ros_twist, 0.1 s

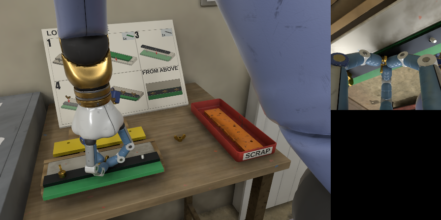R 447 59 52, 0 1 -100, -96 -27 0, 8, tips 0 -16 131, 8 5 132, -8 6 132. Base. Camera 57 170 381, 74 -49 -46, -57 -82 -2

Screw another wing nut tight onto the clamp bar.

twist: {linear: {x: 0.000, y: 0.000, z: 0.000}, angular: {x: 0.02, y: -0.04, z: 0.29}}
gripper: {position: 0.009}
thumb: {thumb_x: 0.000, thumb_y: 0.000, thumb_z: 0.000}
index: {index_x: 0.000, index_y: 0.000, index_z: 0.000}
middle: {middle_x: -0.021, middle_y: 0.010, middle_z: 0.001}
cmd_vel: {linear: {x: 0.000, y: 0.000}, angular: {z: 0.00}}
